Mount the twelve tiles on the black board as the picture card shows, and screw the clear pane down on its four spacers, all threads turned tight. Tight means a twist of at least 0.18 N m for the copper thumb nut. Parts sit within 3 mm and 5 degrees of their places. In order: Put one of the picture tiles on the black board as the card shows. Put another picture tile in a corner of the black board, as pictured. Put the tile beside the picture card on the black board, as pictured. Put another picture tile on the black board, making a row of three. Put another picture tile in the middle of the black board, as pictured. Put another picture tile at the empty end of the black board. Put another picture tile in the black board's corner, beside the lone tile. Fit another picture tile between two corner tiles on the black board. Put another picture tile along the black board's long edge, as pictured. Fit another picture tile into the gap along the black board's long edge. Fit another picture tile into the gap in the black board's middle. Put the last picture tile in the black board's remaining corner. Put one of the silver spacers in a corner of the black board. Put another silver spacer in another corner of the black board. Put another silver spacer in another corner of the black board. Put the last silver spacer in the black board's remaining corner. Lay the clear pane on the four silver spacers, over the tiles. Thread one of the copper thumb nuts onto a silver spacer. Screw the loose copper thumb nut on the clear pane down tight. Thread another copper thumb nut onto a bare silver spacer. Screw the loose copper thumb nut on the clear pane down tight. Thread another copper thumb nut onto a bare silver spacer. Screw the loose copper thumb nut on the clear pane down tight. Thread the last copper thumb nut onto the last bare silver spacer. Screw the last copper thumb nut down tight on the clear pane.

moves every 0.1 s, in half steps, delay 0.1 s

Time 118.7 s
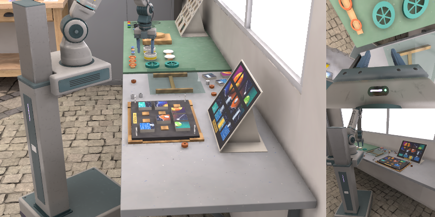C524 R481676822499600501598501482061e452547777

B500500420
B500500424
B500500427
R500500502 B500500432
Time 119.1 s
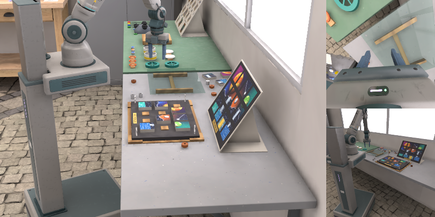C524 R496676799500600501592501460061e457547762

B500500437
B500500443
B500500449
B500500455
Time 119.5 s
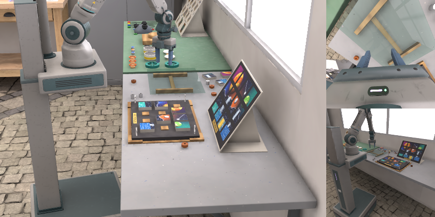C524 R504676779500600501583501444061e459547749

B500500462
B500500468
B500500474
B500500481
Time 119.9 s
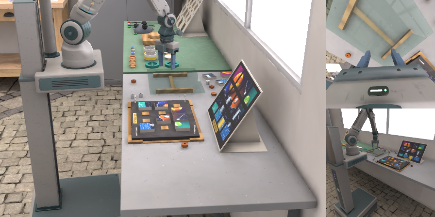C524 R507676765500600501576501435061e458547741

R501498502 B500500488
hold
R499500502
hold
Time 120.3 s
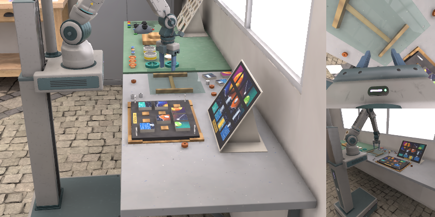C524 R507676760500600501573501432061e458547738

hold
hold
R511500507500502500500 B500500500
R525500520500506500509
R559500543500512500500
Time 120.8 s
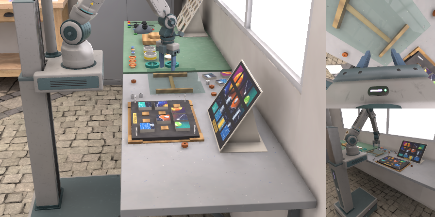C524 R508676761500600501573501431061e459547739

R589500565500518500500
R610502579500522500500
R616502586500524500500
R617498588500526500500
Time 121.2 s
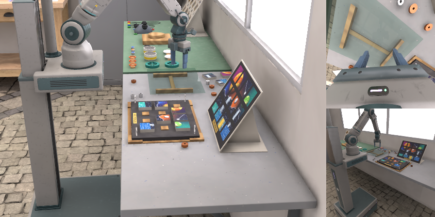C524 R524676773500600501564501423070e468555745

R613496589499526498500
R610506586499524498500
R602522582499524498500
R584548564500522500500
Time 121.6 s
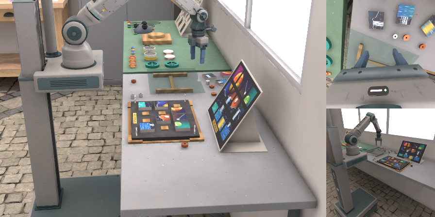C524 R548676791500600501549501413070e481570758

R560568546501516498500
R532570524501510498500
R513558509
R504536501
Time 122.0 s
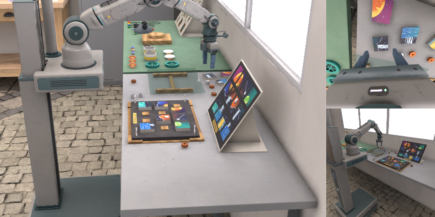C524 R561688802500600501538501408070e490589767

R502520499
hold
hold
hold
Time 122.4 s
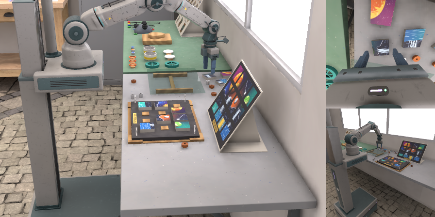C524 R562693802500600501538501407070e491593768

hold
hold
R502500499
hold
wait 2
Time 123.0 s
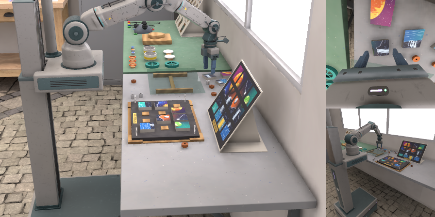C524 R562693802500600501538501407070e492593768

R502508499500502500500
R502520499
R502530499
R502534499
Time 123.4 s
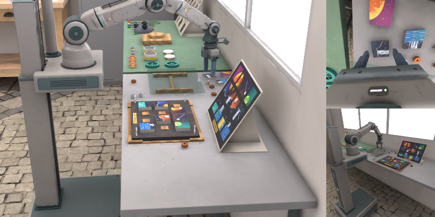C524 R562696802500600501537501407070e492594768

R502530499
R501524498
R502514499
R500508500
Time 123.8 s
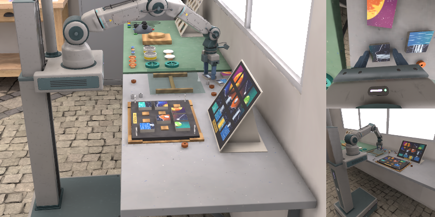C524 R562701802500600501537501407070e493599769

hold
hold
hold
R500500500500500500477
hold
